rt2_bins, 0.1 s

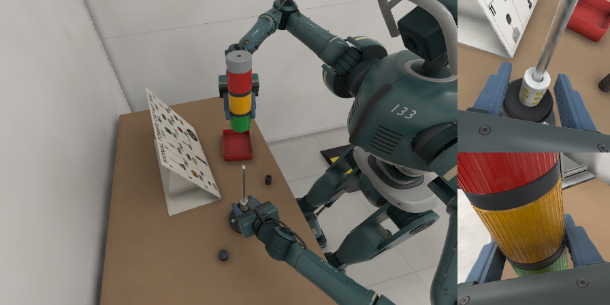R 441 -112 356, 21 93 -30, 98 -22 1, 57. L 469 -2 94, 20 -88 -44, -97 -23 0, 48. Base. Camera 571 388 757, -12 -67 -73, -97 23 -5

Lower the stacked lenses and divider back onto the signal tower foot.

0 128 130 128 128 128 128 141 126 137 129 130 130 128 144 128 128 128
